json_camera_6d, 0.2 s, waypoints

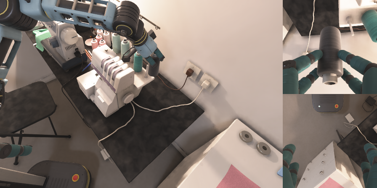R -207 138 189, -7 58 82, 8 -81 58, 112, tips 19 -66 131, 19 66 131, -19 66 131, -19 -66 131. L 51 -144 585, 41 26 87, -54 -70 46, 24, tips 19 20 130, 19 -20 130, -19 -23 131, -19 24 131. Camera 734, 7 -57 -82
{"right": {"position": [-0.207, 0.138, 0.189], "rotation": [-0.995, -0.103, -0.009, 0.079, -0.811, 0.579], "gripper": 0.112, "thumb": [0.019, -0.066, 0.131], "index": [0.019, 0.066, 0.131], "middle": [-0.019, 0.066, 0.131], "ring": [-0.019, -0.066, 0.131]}, "left": {"position": [0.051, -0.144, 0.585], "rotation": [-0.736, 0.661, 0.150, -0.538, -0.704, 0.464], "gripper": 0.024, "thumb": [0.019, 0.020, 0.130], "index": [0.019, -0.020, 0.130], "middle": [-0.019, -0.023, 0.131], "ring": [-0.019, 0.024, 0.131]}}

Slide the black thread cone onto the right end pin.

{"right": {"position": [-0.207, 0.138, 0.189], "rotation": [-0.995, -0.103, -0.009, 0.079, -0.812, 0.578], "gripper": 0.112, "thumb": [0.019, -0.066, 0.131], "index": [0.019, 0.066, 0.131], "middle": [-0.019, 0.066, 0.131], "ring": [-0.019, -0.066, 0.131]}, "left": {"position": [0.049, -0.161, 0.595], "rotation": [-0.702, 0.701, 0.123, -0.600, -0.676, 0.427], "gripper": 0.009, "thumb": [0.018, 0.014, 0.128], "index": [0.020, -0.007, 0.125], "middle": [-0.018, -0.004, 0.124], "ring": [-0.019, 0.005, 0.125]}}
